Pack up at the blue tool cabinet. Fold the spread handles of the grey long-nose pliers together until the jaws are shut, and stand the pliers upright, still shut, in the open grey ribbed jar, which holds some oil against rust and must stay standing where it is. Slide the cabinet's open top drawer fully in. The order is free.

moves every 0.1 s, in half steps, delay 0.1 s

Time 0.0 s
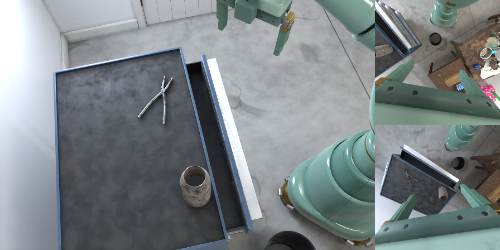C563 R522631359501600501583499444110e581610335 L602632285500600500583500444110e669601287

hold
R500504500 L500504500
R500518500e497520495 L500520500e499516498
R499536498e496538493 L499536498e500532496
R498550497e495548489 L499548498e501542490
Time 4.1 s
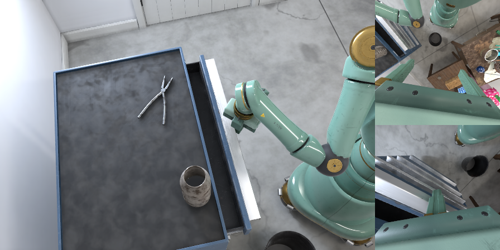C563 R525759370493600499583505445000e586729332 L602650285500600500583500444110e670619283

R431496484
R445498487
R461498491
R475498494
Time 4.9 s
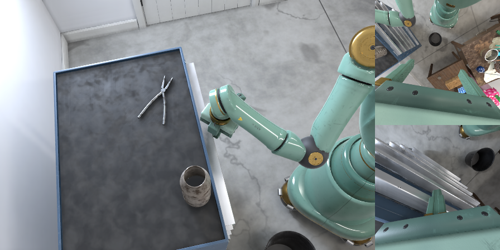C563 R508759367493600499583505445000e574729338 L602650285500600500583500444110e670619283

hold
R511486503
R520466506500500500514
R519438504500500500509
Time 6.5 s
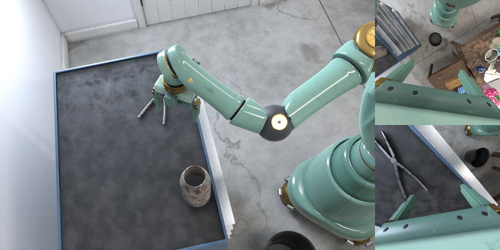C563 R476728372495599489592500461110e542692344 L602650285500600500583500444110e670619283

R415514515495492503500
R430530513495492503500
R446544508495494503500
R471546502
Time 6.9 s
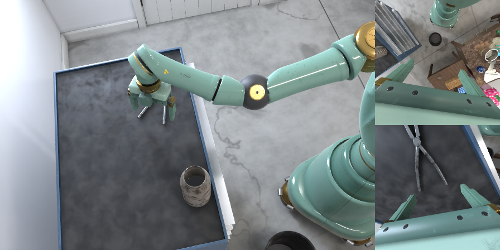C563 R459733375497599486595498468110e532690365 L602650285500600499583500444110e670619283

R489538497
R498522497
hold
hold
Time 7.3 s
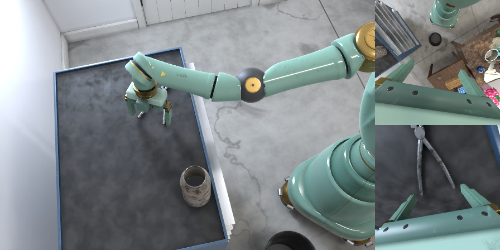C563 R456740374496599485595499468110e530691371 L602650285500600500583500444110e670619283

hold
R500508500498500501500
R500518500
R502520499498498501500
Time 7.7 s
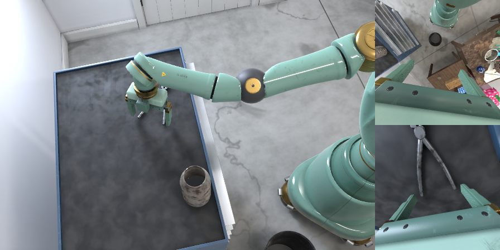C563 R456741374495599484595500468110e530691371 L602650285500600500583500444110e670619283

R503518501
R503510501
R502504499501500502460
R500504500501500502460
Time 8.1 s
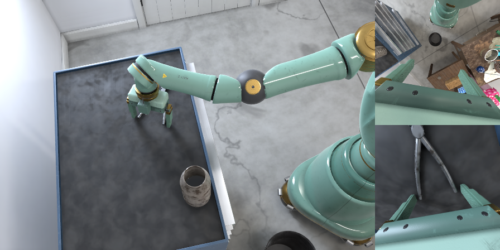C563 R457744374495599484595500469106e531693371 L602650285500600500583500444110e670619283

R500504500501500502460
R498504501501500502460
R497504499500500500460
R496504500501500502490
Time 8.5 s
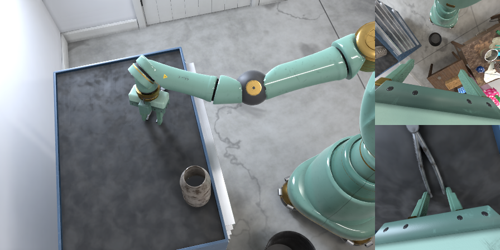C563 R457744374495599484595499469042e531693371 L602650285500600500583500444110e670619283

R498504501501500502490 L498500501
R500504500500500500490
hold
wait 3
R504494495493500504500
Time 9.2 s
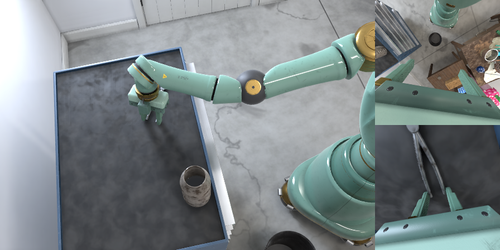C563 R457744374495599484595500469042e531693371 L602650285500600500583500444110e670619283

R511480488485502507500
R521462480476502508500
R527450476470502509500
R528444473469502510500
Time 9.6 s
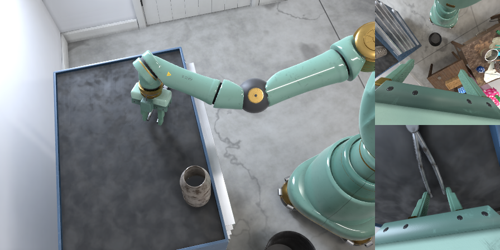C563 R459740372491596474595501468042e533695364 L601651285500600500583500444110e670619283

R527442471466504510500
R527442471464502511500
R527444471465502512500
R527446471465502512500e510448463
